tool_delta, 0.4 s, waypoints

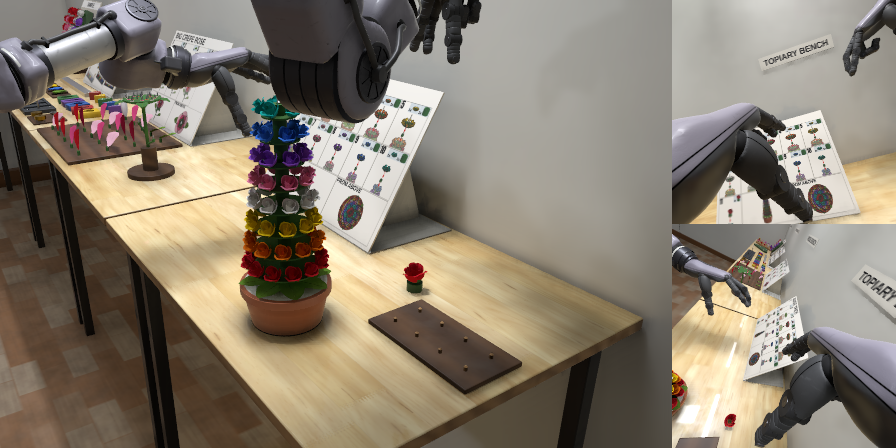R 136 108 857, -11 99 -3, -22 0 98, 96, tips 15 -12 123, 26 106 124, 5 107 125, -11 40 66, -27 38 59. L -111 211 995, 66 75 8, -57 56 -60, 96, tips 15 12 123, 26 -105 124, 5 -106 125, -16 -106 122, -40 -102 103. Base. Camera 468, 0 39 92, 100 0 0

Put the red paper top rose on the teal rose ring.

R499499509500499500500t500501500i500498501m500498500r500501500l500500500 L500499500t500500500i500500500m500500500 B500500500
